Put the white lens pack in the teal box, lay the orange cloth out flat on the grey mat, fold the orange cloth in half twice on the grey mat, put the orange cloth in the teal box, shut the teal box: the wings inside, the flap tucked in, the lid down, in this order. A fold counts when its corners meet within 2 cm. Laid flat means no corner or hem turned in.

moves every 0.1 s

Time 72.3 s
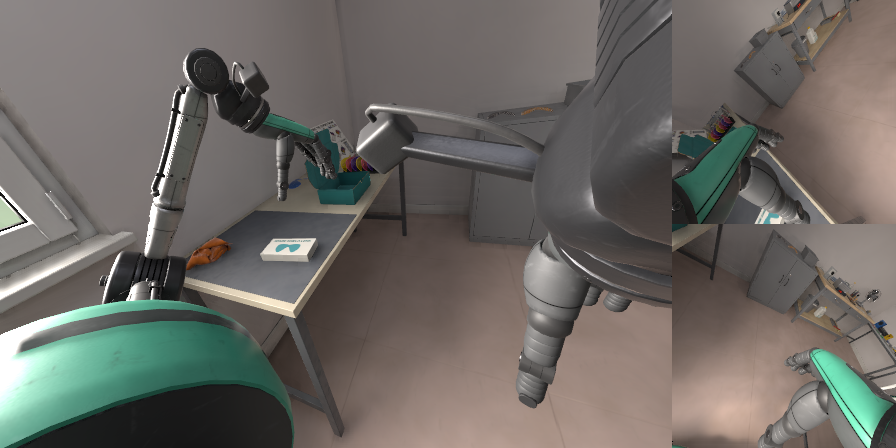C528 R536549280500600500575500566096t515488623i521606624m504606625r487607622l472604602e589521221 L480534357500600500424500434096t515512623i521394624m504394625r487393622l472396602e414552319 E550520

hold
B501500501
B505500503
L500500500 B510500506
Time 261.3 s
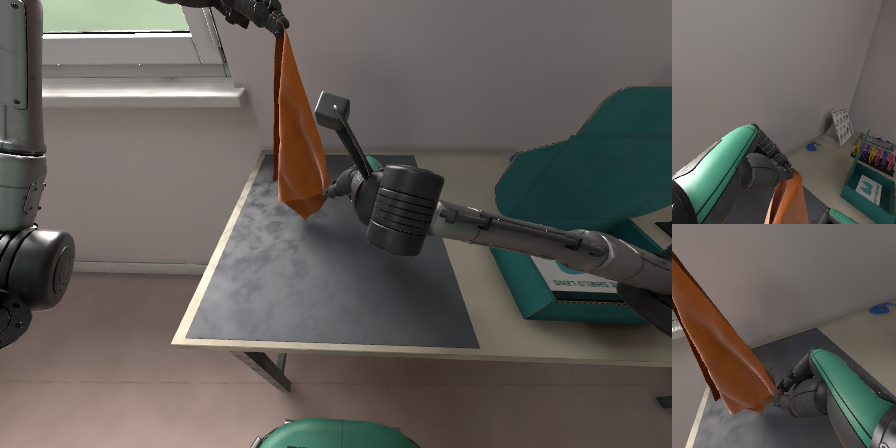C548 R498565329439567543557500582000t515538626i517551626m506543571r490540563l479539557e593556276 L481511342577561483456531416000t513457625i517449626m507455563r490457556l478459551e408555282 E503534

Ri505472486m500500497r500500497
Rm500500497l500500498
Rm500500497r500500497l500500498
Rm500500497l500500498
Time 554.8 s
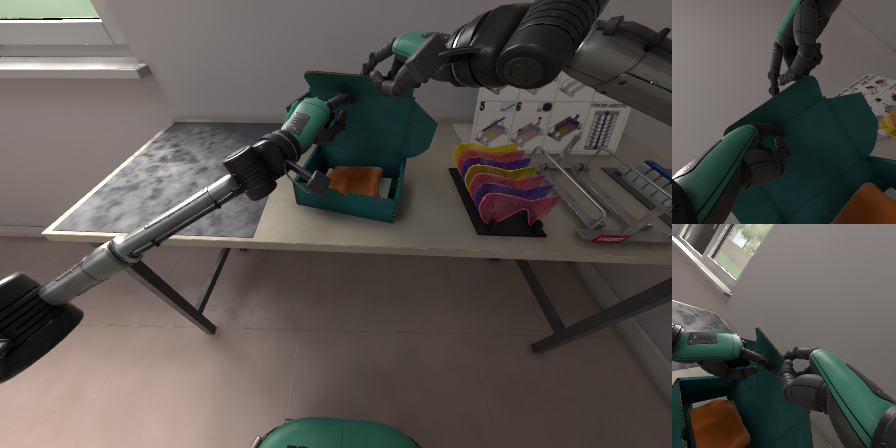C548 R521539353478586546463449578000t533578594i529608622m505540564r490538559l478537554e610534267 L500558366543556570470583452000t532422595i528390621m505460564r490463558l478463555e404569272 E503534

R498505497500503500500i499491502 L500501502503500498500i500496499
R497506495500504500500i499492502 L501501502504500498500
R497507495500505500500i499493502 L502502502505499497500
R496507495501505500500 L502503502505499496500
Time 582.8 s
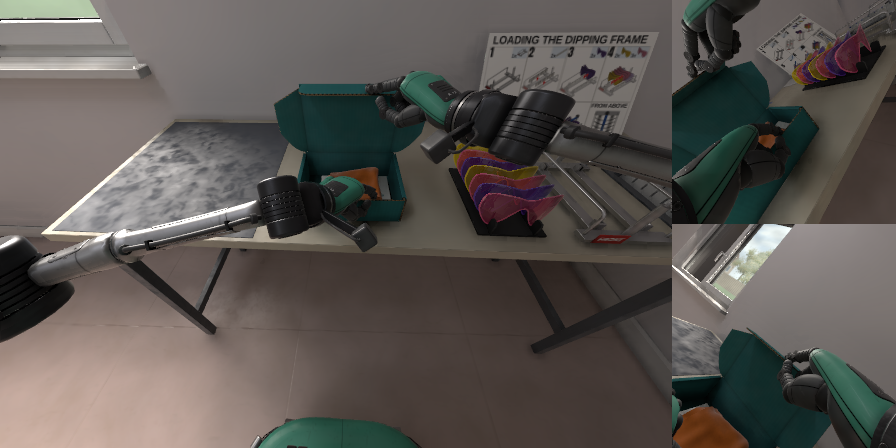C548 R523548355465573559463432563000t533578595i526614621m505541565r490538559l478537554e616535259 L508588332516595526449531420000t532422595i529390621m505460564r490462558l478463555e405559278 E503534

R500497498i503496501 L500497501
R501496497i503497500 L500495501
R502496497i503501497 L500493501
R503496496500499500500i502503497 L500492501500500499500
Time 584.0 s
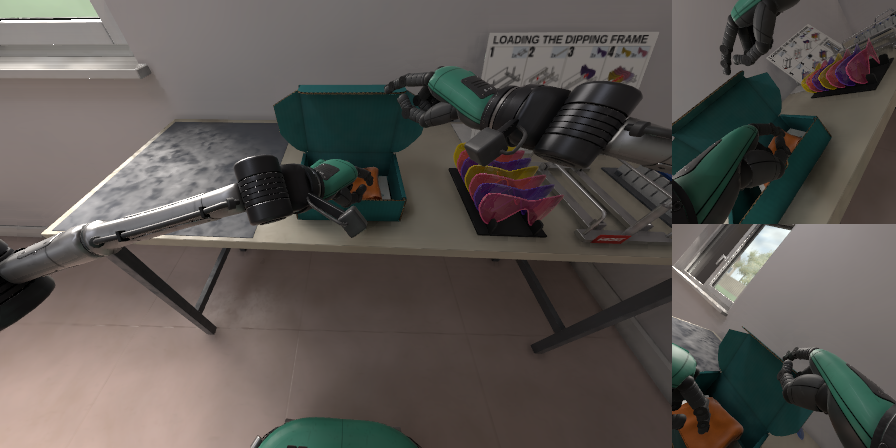C548 R531546348465573558462432563000t533578595i529610622m505540564r490538559l478537554e622532249 L504578333520593530450536421000t532422595i529390621m505460564r490462558l478463555e400556276 E503534

R521502490 L473489498504501497500
R522503491499500499500 L468489498504501498500
R523504493 L466489498504501498500
R522505495 L466490499504501497500
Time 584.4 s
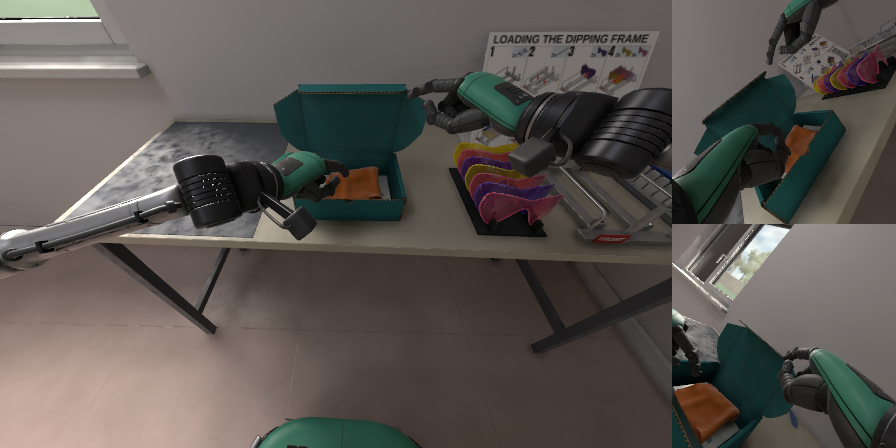C548 R541547345465574558462433563000t533578595i529610622m505540564r490538559l478537554e625531240 L491573332524590536450543425000t532422595i529390621m505460564r490462558l478463555e388550266 E503534

R521506497 L466491500504501497500
R521507499 L464492504504501497500
R521509499499501500500 L462492508504501497500
R521510500 L461491512504501497500
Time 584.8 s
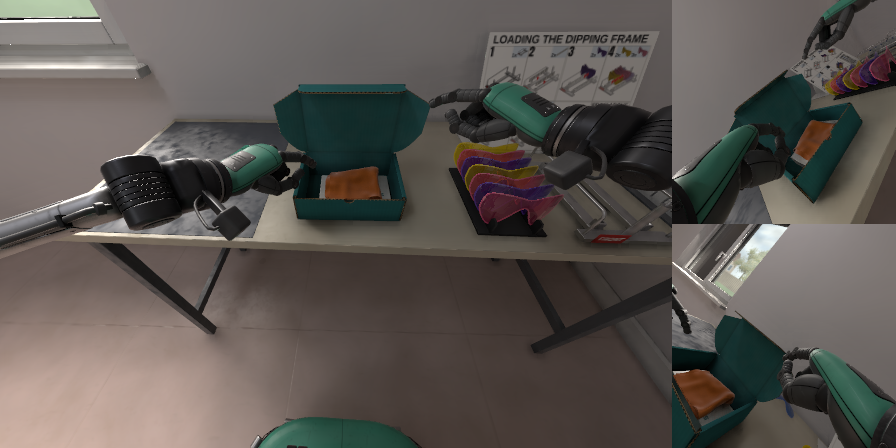C548 R550550344466574557462433564000t533578595i529610622m505540564r490538559l478537554e627531233 L476569334528587541451550428000t532422595i529390621m505460564r490462558l478463555e378543251 E503534

R520511501500501500500 L461491515504501497500
R518511503 L463492516504501497500
R516511504 L467493517504501497500
R512509504 L473494517504501497500
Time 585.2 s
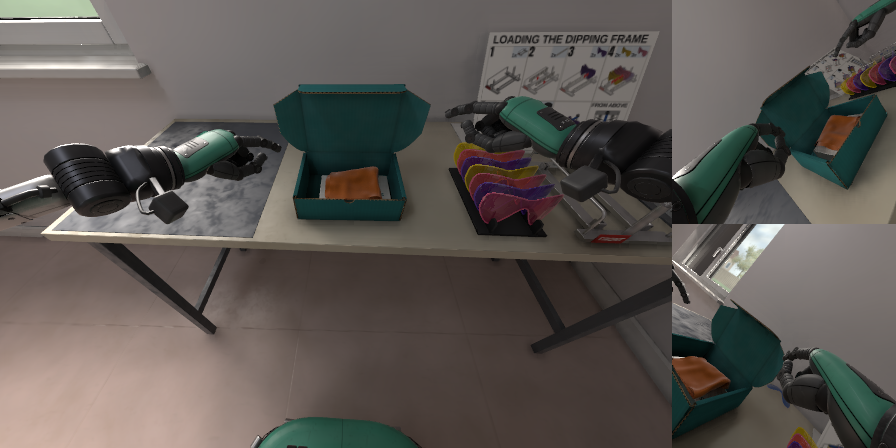C548 R559555345466574558463433564000t533578595i529610622m505540564r490538559l478537554e628532230 L460565341533582546453557433000t532422595i529390621m505460564r490462558l478463555e374537241 E503534

R509508505 L479495516503501497500
R508509508 L483497517503501498500
R507508511e498496508 L484498520503500498500
R505508513 L486499522503500498500
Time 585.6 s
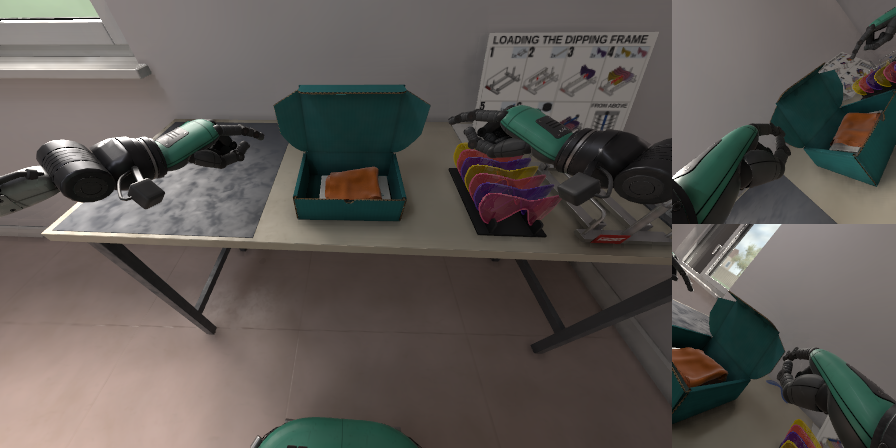C548 R562559348466574558463433564000t533578595i529610622m505540564r490538559l478537554e627532232 L452564349537579549454561436000t532422595i529390621m505460564r490463558l478463555e374537241 E503534

R504507514 L487498522503501498500
R504507515 L490500520503501498500
R505504516 L493498519503500498500
R504503515500500500500e497506511 L497500517502500499500e504508512
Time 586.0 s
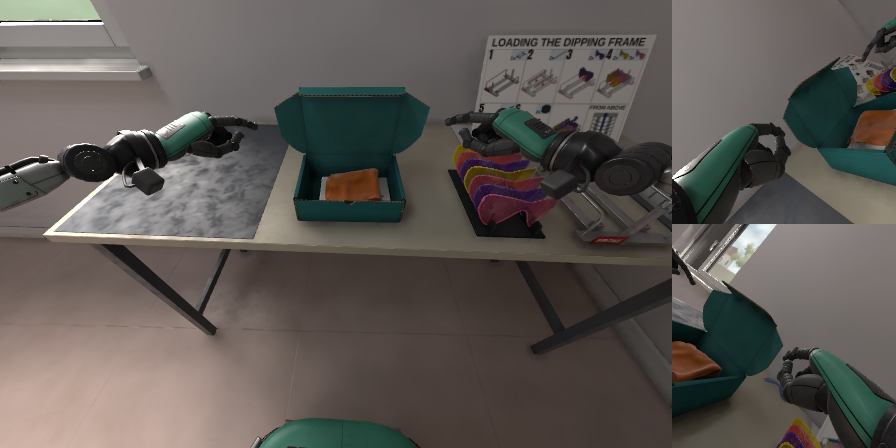C548 R564561355467574558463433564000t533578595i529610621m505540564r490538559l478537554e626531237 L448562358539575553456566439000t532422595i529390621m505460564r490463558l478463555e376539246 E503534

R501503513 L501501517
R499495513 L504494515502500499500
R497504511e495502513 L506504511
R494501513 L508500513501500500500
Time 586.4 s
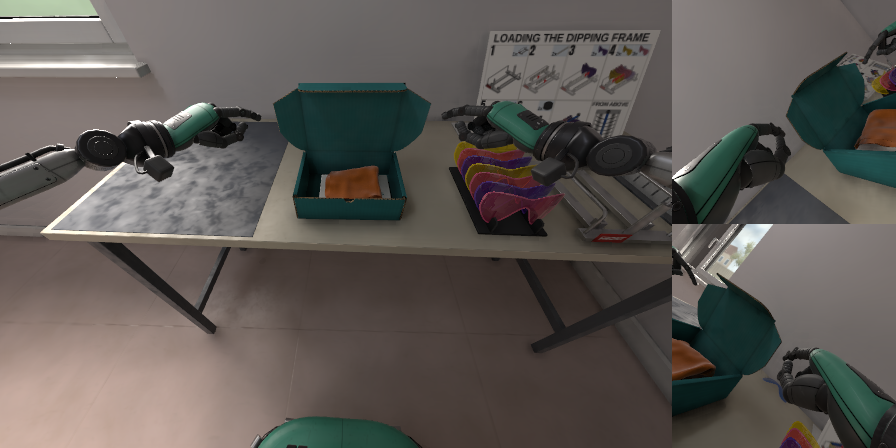C548 R563563361466575558463433565000t533578594i529610621m505540564r490538559l478537554e625533243 L449563364540575553456567440000t532422595i529390621m505460564r490463558l478463555e378542252 E503534

R491501514 L511500512
R489503513 L511502509
R490501511 L511499507
R492499507 L510499504
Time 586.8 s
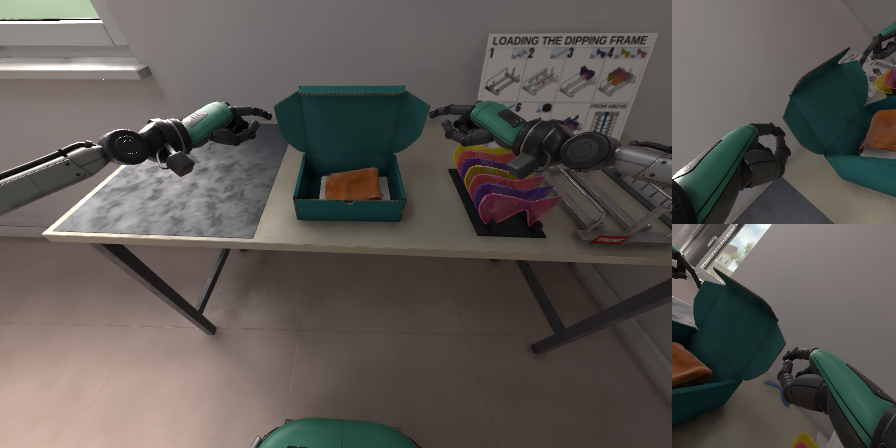C548 R558564366466574558463433564000t533578594i529610621m505540564r490538559l478537554e622530249 L454564369540574553456567440000t532422595i529390621m505460564r490463558l478463555e381543257 E503534

R494499504 L508499502
L504499501
R499500501
L500500500
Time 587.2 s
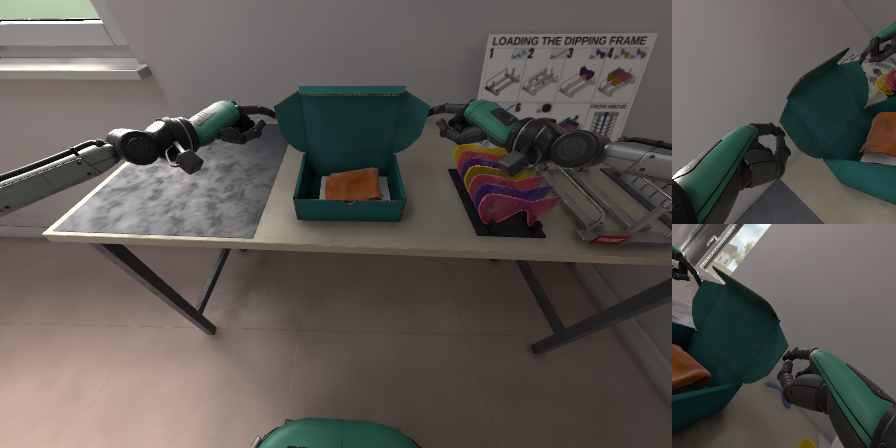C548 R557564368466574558463433565000t533578594i529610621m505540564r490538559l478537554e620527252 L456564370540574553456567440000t532422595i529390621m505460564r490463558l478463555e382542259 E503534

hold
hold
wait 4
Re501505499
hold
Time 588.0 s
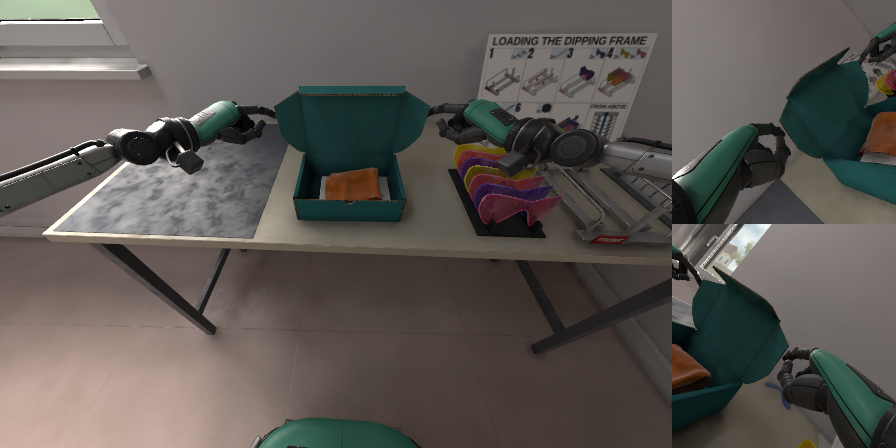C548 R557564368466574558463433564000t533578594i529610621m505540564r490538559l478537554e620528252 L456564370540574553456567440000t532422595i529390621m505460564r490463558l478463555e382542259 E503534

hold
hold
R500498500499500499500 L500499501499500501500
R501498499498499499500 L501498501498500502500
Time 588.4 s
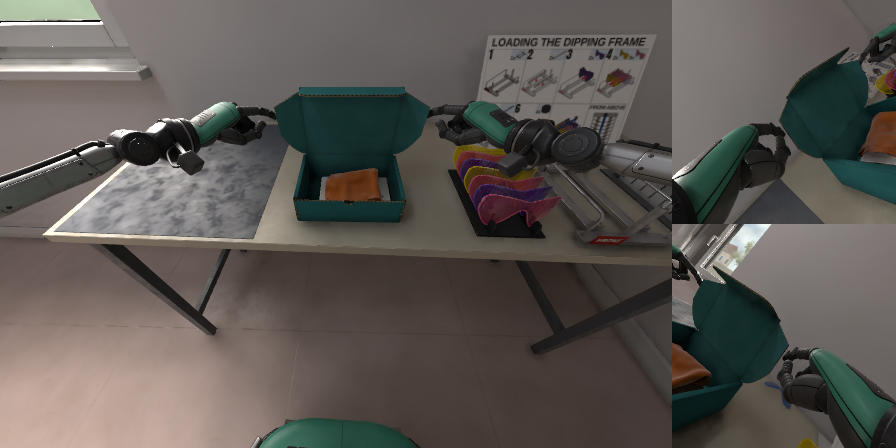C548 R557564368467575557463434565000t533578594i529610621m505540564r490538559l478537554e620528252 L456564370540575553455566440000t532422595i529390621m505460564r490463558l478463555e382542259 E503534

R501497499497499498500 L502496501497500502500
R502498499495499497500 L502496501496500503500
R501495499495498497500 L502495501495500504500
R502496499494498497500e497486503 L502495501495499504500
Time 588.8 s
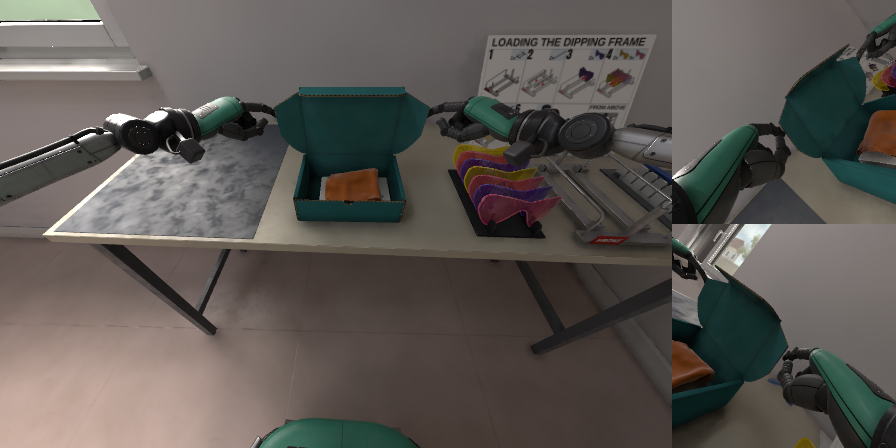C548 R557563367468579552459439568000t533578594i529610621m505540564r490538559l478537554e620524252 L457563371536580548452560436000t532422595i529390621m505460564r490463558l478463555e383541261 E503534

R502495499494498497500 L502495500495499504500
R502495499495499497500 L502496500496500504500
R502496499496499497500 L501495501497500503500
L501498500
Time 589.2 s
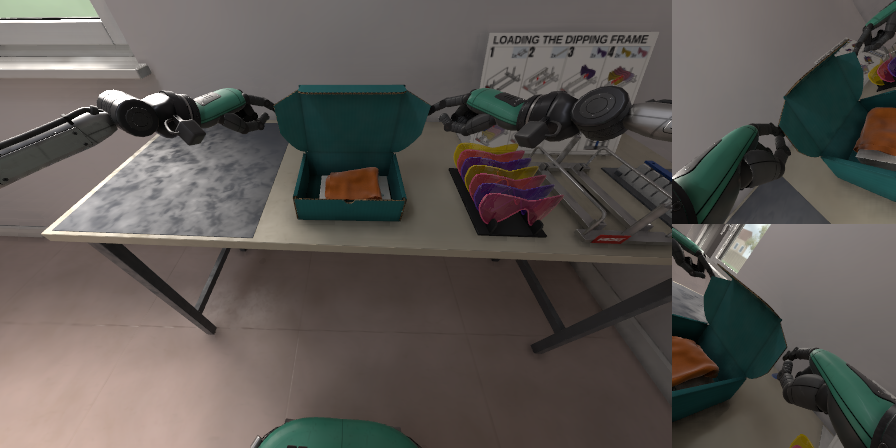C548 R558561366471584545455446571000t533578594i529610621m505540564r490538559l478537554e618518253 L457561370531584543450554432000t532422595i529390621m505460564r490463558l478463555e384539263 E503534

R501499500499500499500
hold
L500499500
hold
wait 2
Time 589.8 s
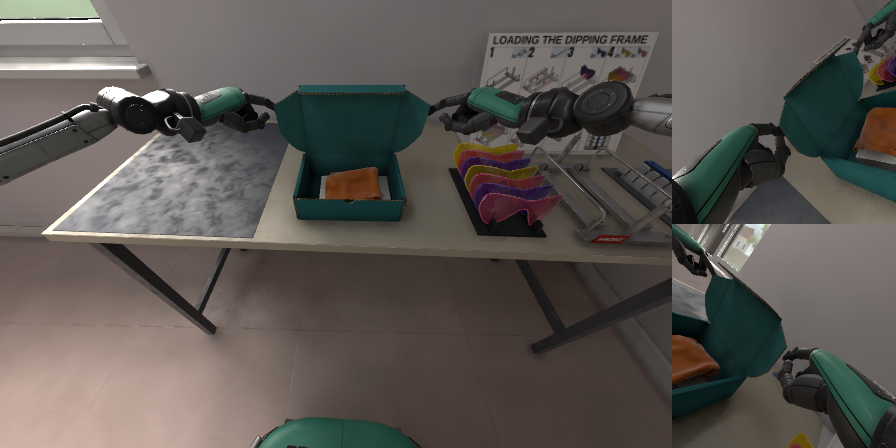C548 R559561366472585544454447572000t533578594i529610621m505540564r490538559l478537554e618517253 L457561371531585543450553432000t532422595i529390621m505460564r490463558l478463555e384539263 E503534

R499499499 L500500499499500500500
R498499498 L501500498
R497500496500501500500 L502500497
R496500495500502500500 L502501495
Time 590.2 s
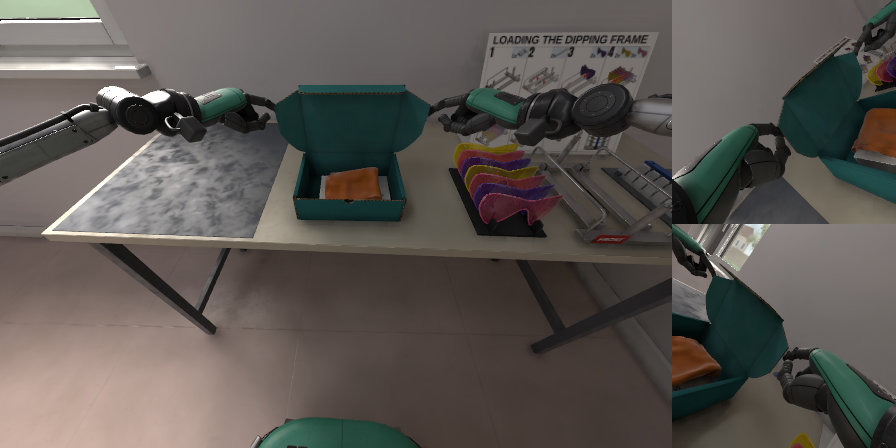C548 R558561365472585544455447572000t533578594i529610621m505540564r490538559l478537554e618516253 L458561370531585542450553431000t532422595i529390621m505460564r490463558l478463555e384539263 E503534

R495500494500502500500 L502501494
R495501494500502500500 L503501494500501500500
R495501494 L504501494
R496500494 L505501493
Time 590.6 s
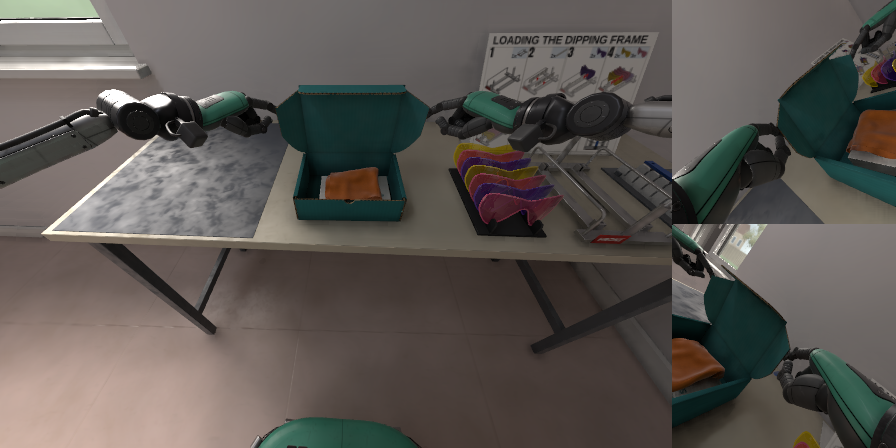C548 R556561363473585545457447573000t533578594i528610622m505540564r490538559l478537554e616510252 L459561367532585542449553432000t532422595i528390621m505460564r490463558l478463555e383539262 E503534

R495500493 L506501493
R494500494i501500500 L506500493e498496498
R493500494 L507500493i501499500
R493500495 L507499493
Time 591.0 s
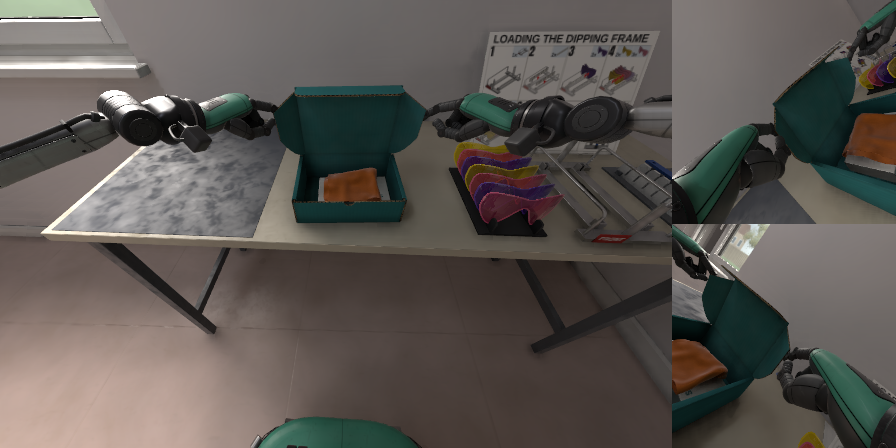C548 R553561360473585545457447573000t533578594i528609622m505540564r490538559l478537554e615505251 L462561364532585542449553432000t532422595i528390621m505460564r490463558l478463555e383538261 E503534

R492499495 L508500493
R492500495i501501499 L507501495i501500500
R493501495i501501499 L507500496
R493501496 L506499497
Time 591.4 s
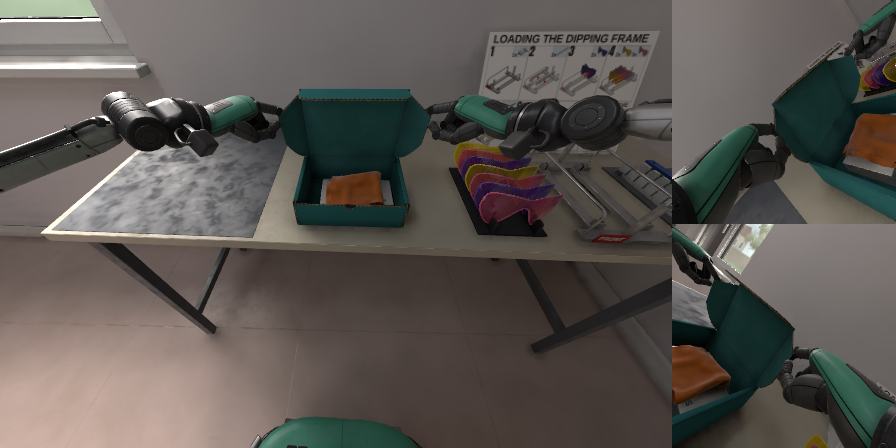C548 R550561358472585545457447573000t533578594i528610621m505540564r490538559l478537554e614503251 L465562362532585542449553432000t532422595i528390621m505460564r490463558l478463555e383538261 E503534

R493500498 L507499497i501501500
R493499499 L507499497
R492500498i502500500 L508499498
R492501498i503500500 L508500498t500500499i504500500
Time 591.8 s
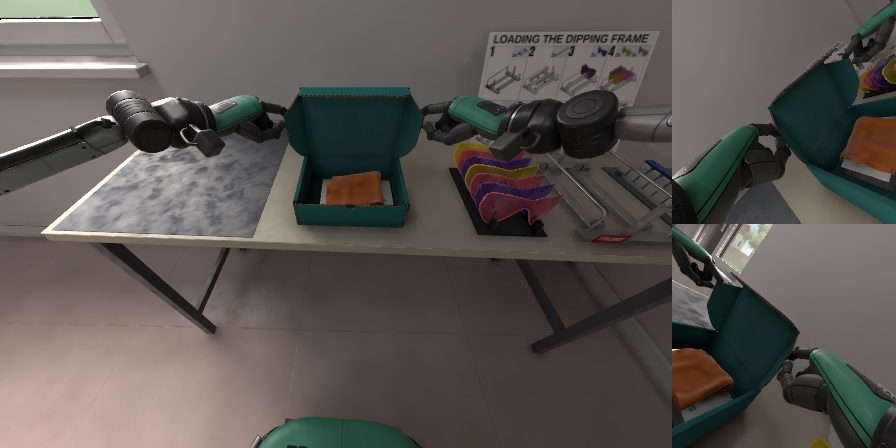C548 R548561358473585545458447573000t533578594i526610621m505540564r490538559l478537554e613502252 L467561361532585542450553431000t533422595i526391622m505460564r490463558l478463555e383539262 E503534

R492501499500499500500i504500500 L508500498
R492501500 L509501499i505498499
R492501501i505501500 L508502500i506497499
R493501501i506501500 L506501500i506496498
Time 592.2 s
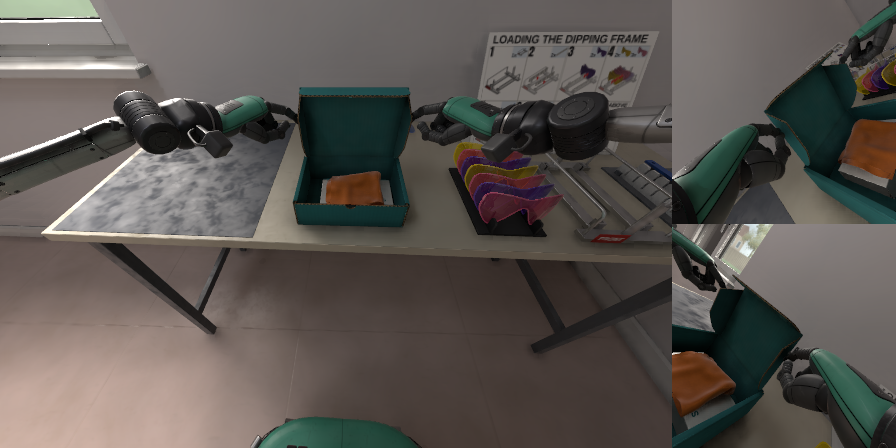C548 R545561358472584546458446573000t533578594i526608622m505540564r490538559l478537554e612502253 L469561361532585543450553431000t532422594i527392622m505460564r490463558l478463555e384539263 E503534

R494501501 L505501500t500500501i506496498
Ri507502499 L505501500i506496498
R497500500500499499500i506503499
hold
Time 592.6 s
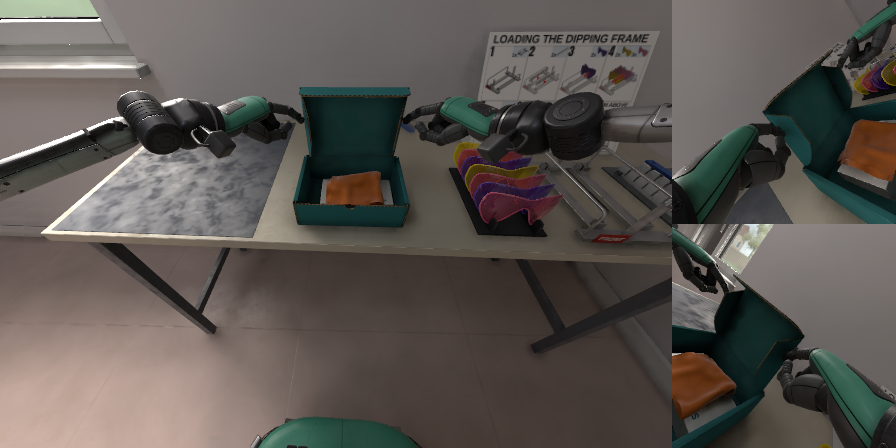C548 R544561358472584546458446573000t533578594i529609622m505540564r490538559l478537554e612502254 L470562361532585542450553431000t533422595i529391621m505460564r490463558l478463555e384539264 E503534

Ri505503498
Ri505503498
hold
R499499500499498499500
R499499500499496498500i504504498 L502500499499501501500i504496499
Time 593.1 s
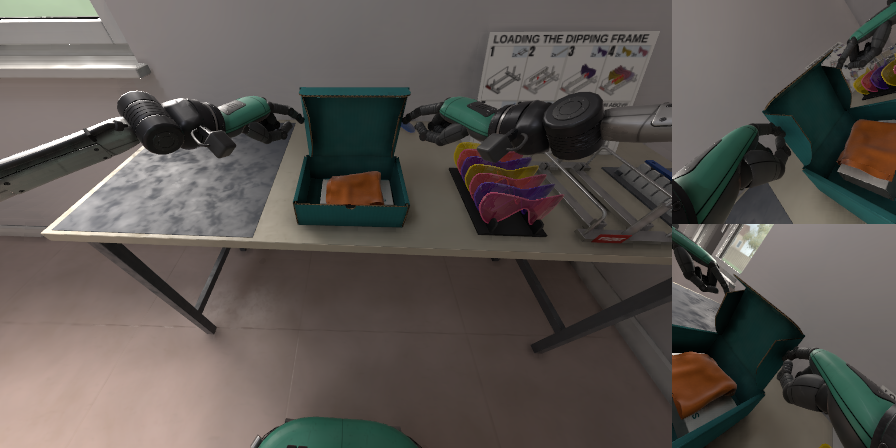C548 R545562358472585545458447574000t533578594i530609621m505540564r490538559l478537554e611502254 L470562361532585542450553431000t533422595i529391621m505460564r490463558l478463555e384539264 E503534

R500499500498495497500 L502501498
R500499499497494497500 L502501497499501502500
R500498499497493497500i503503499 L502501497499501502500
R501499500496493496500 L501501497499501502500i502498499
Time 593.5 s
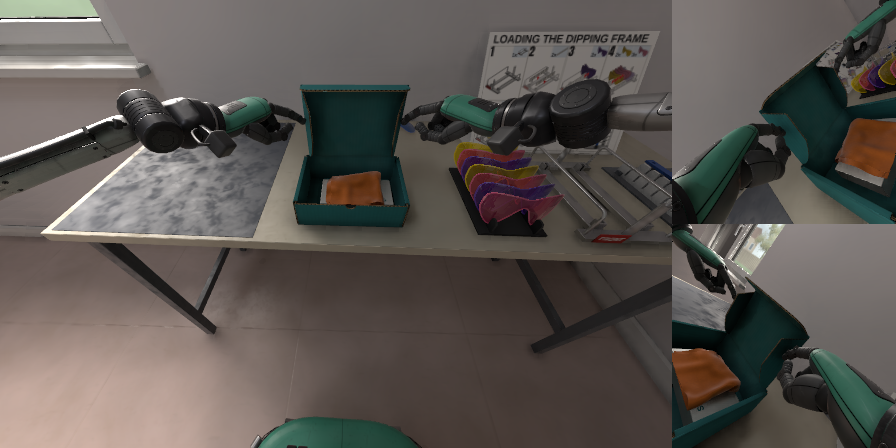C548 R545561358472587540450451572000t533578594i531610621m505540564r490538559l478537554e611502254 L470562360530586541449551431000t533422595i531388621m505460564r490463558l478463555e384539264 E503534

R502499499496494496500i502502499 L500501496498501502500
R501499498496494496500i501501500e500501501 L500501495497501503500i501499499
R501499497496495497500 L500501494497501503500
R501500495496497497500i500501500 L500500493497501503500i500500499
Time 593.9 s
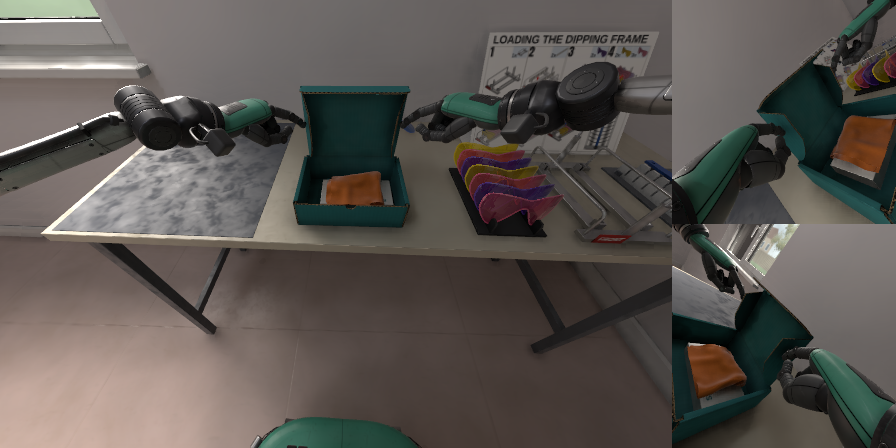C548 R546561357474591532442458570000t533578594i531611621m505540564r490538559l478537554e611502255 L470563358528588538447547429000t533422595i531388621m505460564r490463558l478463555e384538263 E503534

R500500494496498497500i500501499 L500500493497500503500i500499499
R499500494496498496500i500502499e497494500 L500500493497500502500i500500499
R499500493496500496500i500501499 L500501493496500502500i501500500
R499500492496501497500i500501500e496491497 L500502492496500503500i501500500
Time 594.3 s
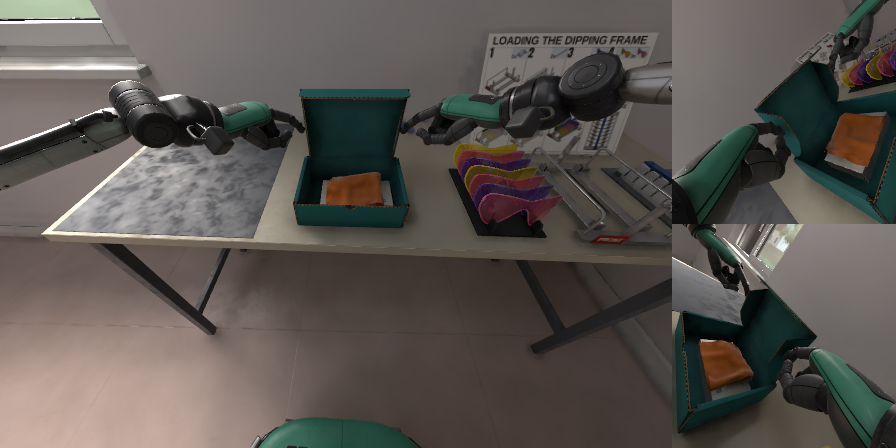C548 R546562354478594527439465571000t533578594i529611621m505540564r490538559l478537554e610499254 L470563356525591533446542427000t533422595i529389620m505460564r490463558l478463555e384538263 E503534

R499501492496501497500e499496497 L500503492497501503500i501500500
R500502492497501497500i501500500 L500503493498501502500i501500500
R499501494498501498500e500497497 L500501495499500501500
R499501496 L500502496499500501500i501501501
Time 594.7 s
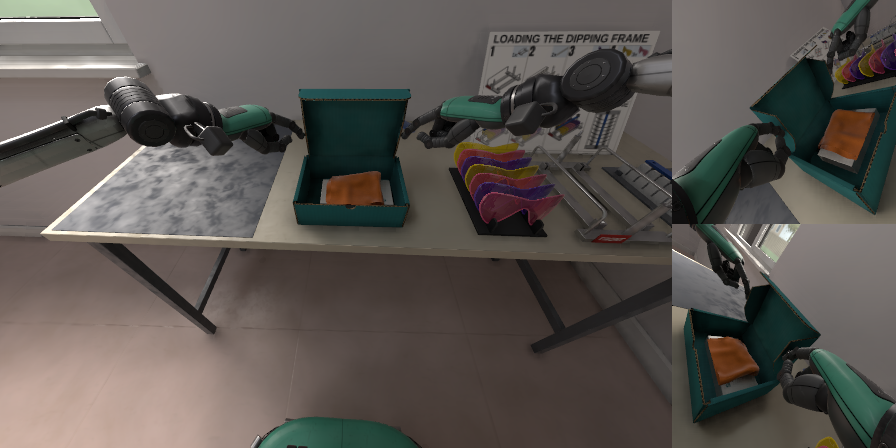C548 R546562351482596523439471574000t533578594i529610621m505540564r490538559l478537554e609497253 L470564352523593530445538426000t533422595i529389621m505460564r490463558l478463555e383537262 E503534

R499501498499500499500
hold
hold
Li500499500
hold
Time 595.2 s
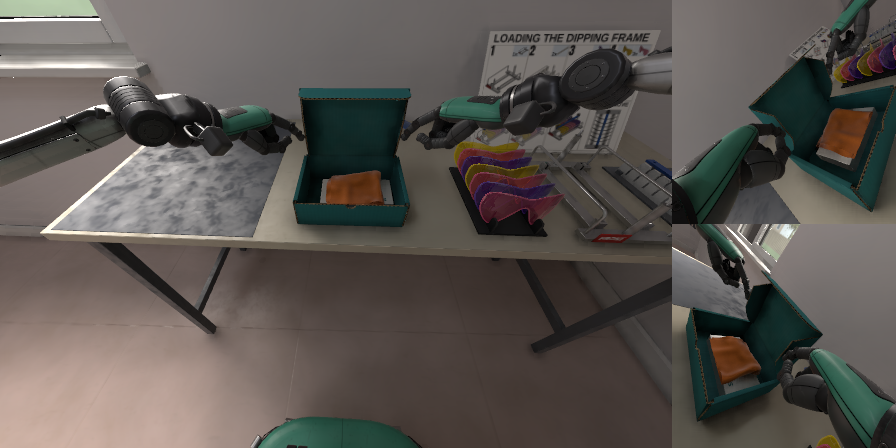C548 R546562350482596522439472574000t533578594i529610621m505540564r490538559l478537554e609496253 L470564352522593530444537426000t533422595i529391622m505460564r490463558l478463555e383537262 E503534

R501500499500500501500 L500500500499500500500
R502500499e506507499 L499500500498500500500
R503500499500501501500 L498499500498499500500i501498499
R505500499499501502500 L498499500498499500500
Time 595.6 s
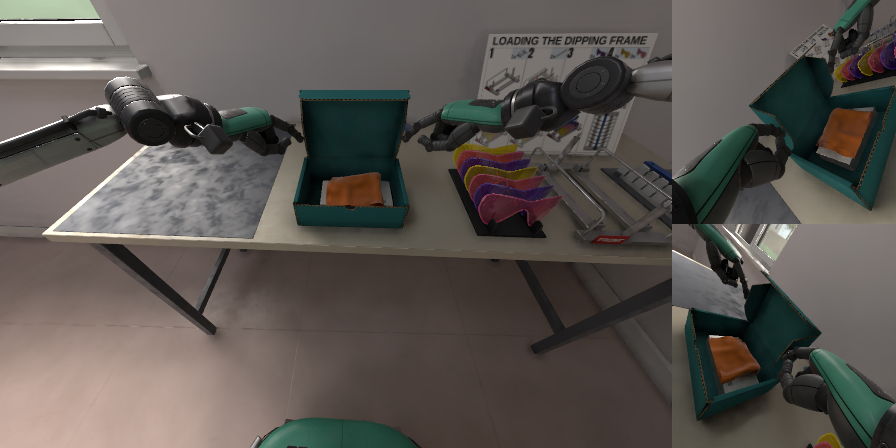C548 R547563350481596522441471575000t533578594i529610621m505540564r490538559l478537554e611499253 L469565352522593528445536424000t533422595i529390622m505460564r490463558l478463555e383537263 E503534

R505502499499501503500e508512497 L497499500497499499500
R505502500499502503500i500501500 L497498501496499499500
R505502500499502503500e507511497 L497498501496499500500
R505500500499501503500 L497498501496499499500
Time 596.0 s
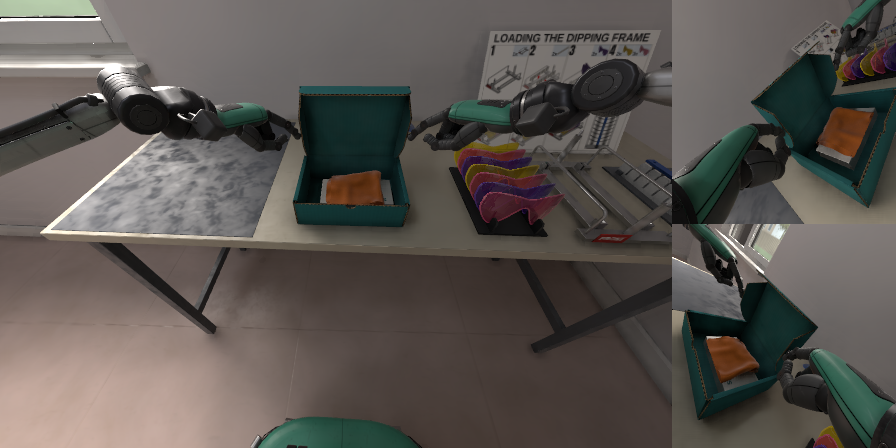C548 R549563349477595521444469577000t533578594i529610621m505540564r490538559l478537554e614502251 L468563352523595523447532422000t533422595i529389621m505460564r490463558l478463555e384536263 E503534

R505500499498502503500 L497499501496498498500i500500499
R505499500496503504500i500501499e504507498 L497498502496496497500
R505499501495504505500 L496499502495496496500e500496500
R506500501495504505500i500500499e504507499 L495499502495496495500i500501500
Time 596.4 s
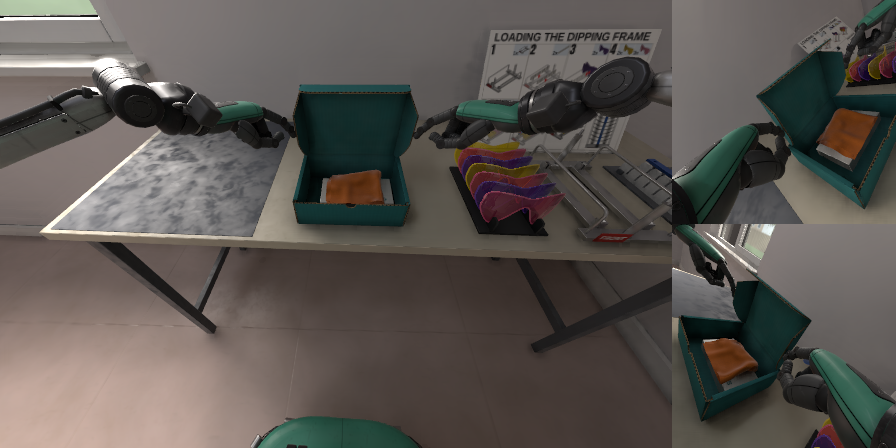C548 R551563350472594517450471581000t533578594i529611621m505540564r490538559l478537554e615506250 L466563353527595518452529417000t533422595i529390621m505460564r490463558l478463555e384536263 E503534

R505498501495504504500e504507499 L495497502495496495500
R504499500495505505500i501500500 L496499501494496495500
R502498501494506506500i500500501e502505499 L497498502494496494500i500501501
R501498501494507507500 L498498502494495493500i500499500
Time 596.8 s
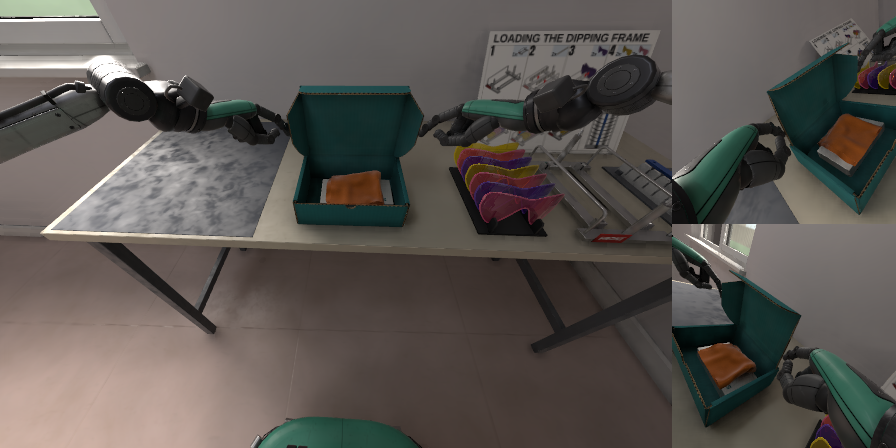C548 R552562350465593511459474587000t533578594i529611621m505540564r490538559l478537554e617508250 L465562353534593511460525412000t533422595i529391621m505460564r490463558l478463555e383535263 E503534

R500497501494509509500i500499501e504507498 L498497502493495491500i500499500
R498493501494510511500i500499500 L500495502493495489500
R497495500493511512500e503505498 L501495502493495489500
R495497501493511512500 L502497503493496489500
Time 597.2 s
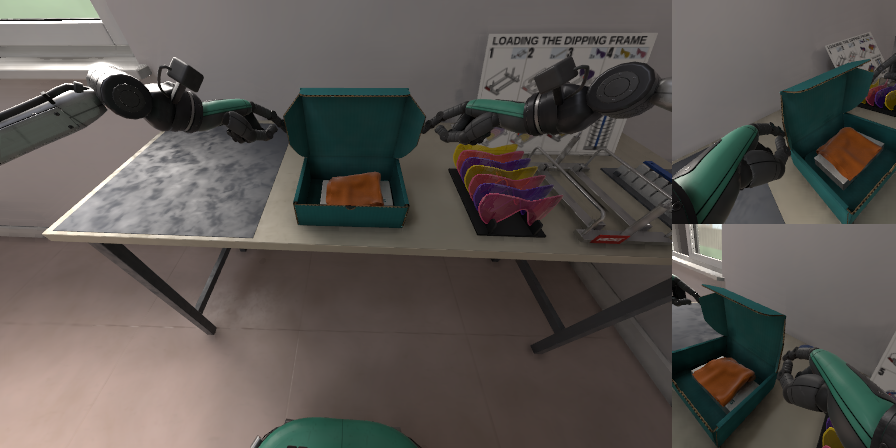C548 R551561350452587508477478595000t533578594i529610621m505540564r490538559l478537554e618511250 L466561354548588505471521407000t533422595i528390621m505460564r490463558l478463555e383536263 E503534

R495496502493511511500e502505499 L502496503493495489500
R494495502494510511500 L502496502493494489500
R494496501495509512500e502505499 L503495501494493489500
R493496500496509512500e503506498 L504495500495492489500
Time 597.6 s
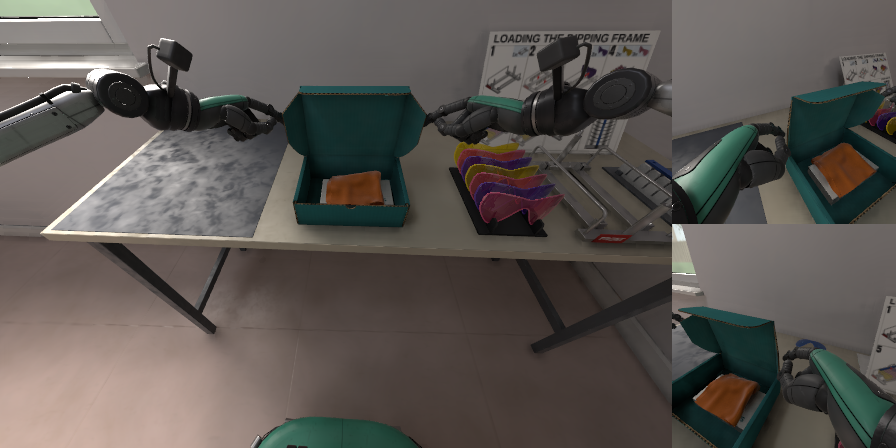C548 R547558351438578509495484599000t533578594i529610621m505540564r490538559l478537554e619512249 L467559355562578502483516403000t533422595i529390621m505460564r490463558l478463555e383537263 E503534

R493497500497509512500 L506496500495491489500
R493497500497509512500e502504498 L508497501496491488500
R494498500497508510500 L508498500496493490500
R494498500498506509500e502504499 L507498500497494492500
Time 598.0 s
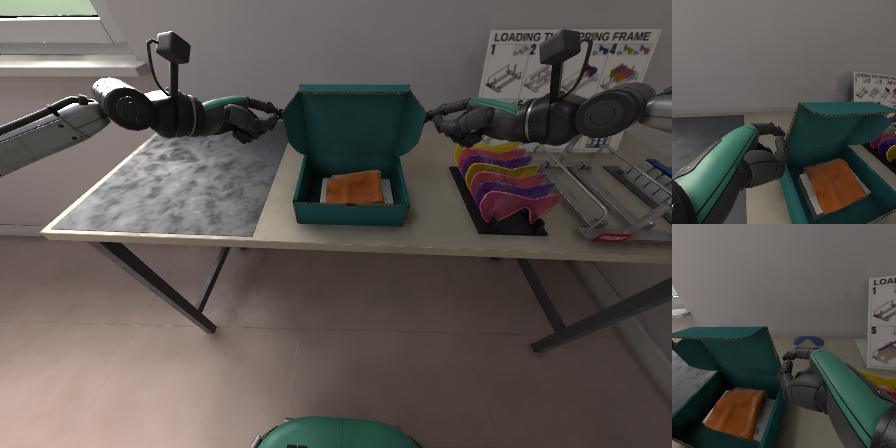C548 R544557351428568514510489599000t533578594i529610621m505540564r490538559l478537554e619513248 L471557355573568505497511401000t533422595i529390621m505460564r490463558l478463555e383538261 E503534

R495497500499505507500 L506497500498495494500
R496500500499504505500e500502501 L505498499498496495500
R497501500 L503501499
hold
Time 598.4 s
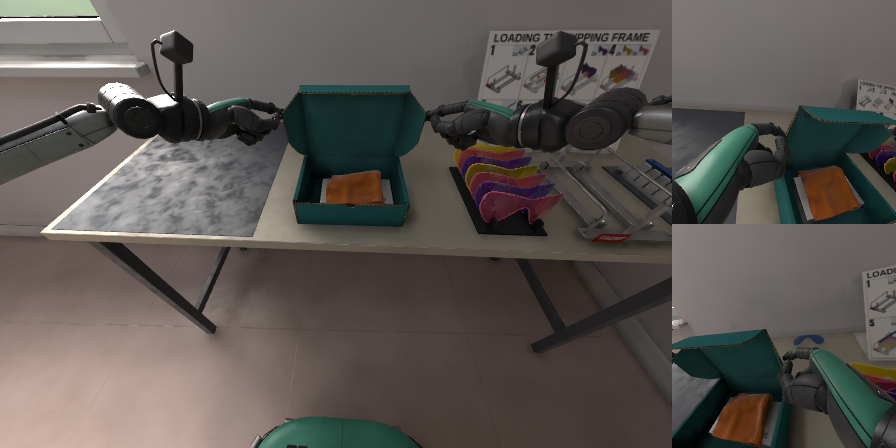C548 R542557351425563517515491599000t533578594i529610621m505540564r490538559l478537554e620515248 L473556355577564507503508400000t533422595i529390621m505460564r490463558l478463555e383538261 E503534

R500497501500500500500
hold
hold
hold
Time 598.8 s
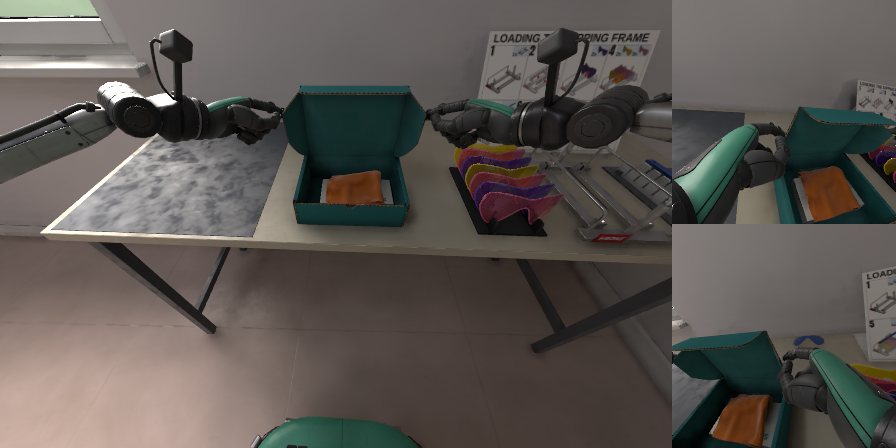C548 R542556352425564517515491599000t533578594i529610621m505540564r490538559l478537554e620515249 L473556355577564507503509400000t533422595i529390621m505460564r490463558l478463555e383538262 E503534

Re503509500
Re505518499
Re505520499 Le501503501
R500502499e504522499
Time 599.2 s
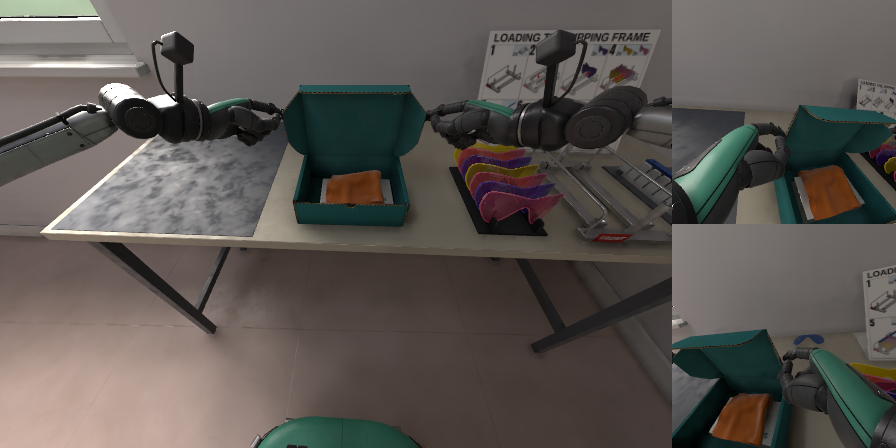C548 R542556352425564517515491599000t533578594i529610621m505540564r490538559l478537554e621521248 L473556355577564507502509400000t533422595i529390621m505460564r490463558l478463555e383539262 E503534

Re503518499 Le500496499
Re502519500
Re501517500
Re501519500
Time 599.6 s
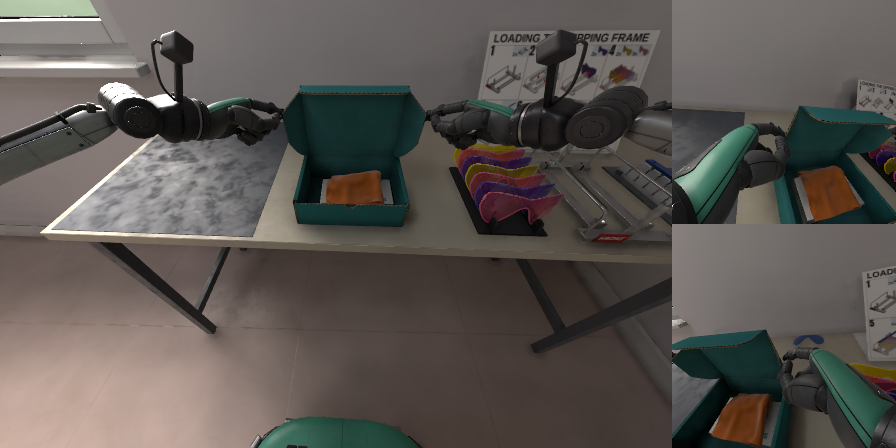C548 R543557352425564517515491599000t533578594i529610621m505540564r490538559l478537554e622529248 L473556355577564507502509400000t533422595i529390621m505460564r490463558l478463555e383538262 E503534

Re500517500
Re499518500
Re499518501
Re498518501
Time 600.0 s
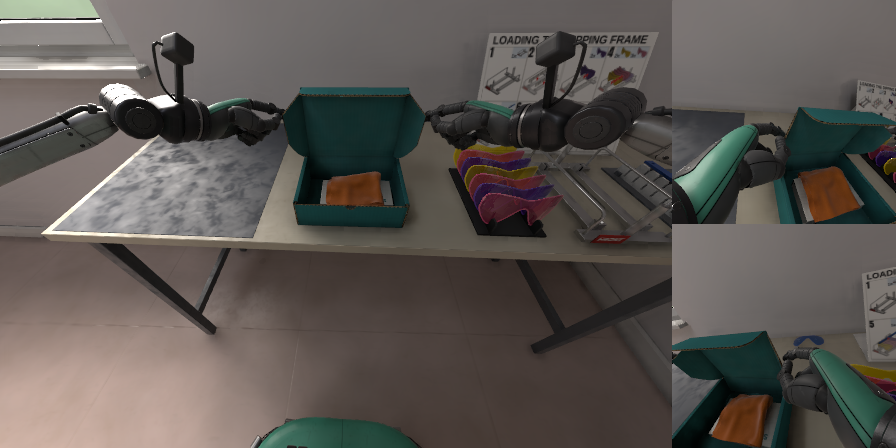C548 R543557352425564517515491599000t533578594i529610621m505540564r490538559l478537554e622536248 L473557355577564507502509400000t533422595i529390621m505460564r490463558l478463555e383538262 E503534

Re497520501
Re497519501
Re496521502
Re494522502
